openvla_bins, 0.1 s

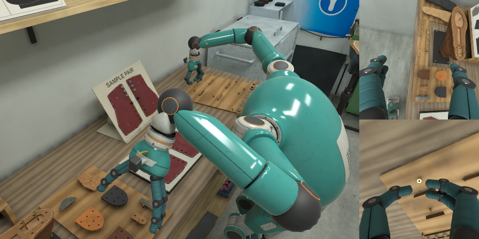R 81 -210 1538, 1 81 58, 72 -41 56, 24, tips 0 -21 129, 12 19 130, -12 20 130. L -108 182 572, -42 89 16, -84 -45 31, 126, tips 0 75 145, 12 -74 147, -12 -74 147. Base. Camera 1611, 0 -81 -58

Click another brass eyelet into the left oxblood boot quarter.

128 132 131 128 118 121 48 128 128 128 128 128 128 128 128 128 128 128 128 128 128 128 255 128 128 128 128 128 128 128 128 128 128 128 128
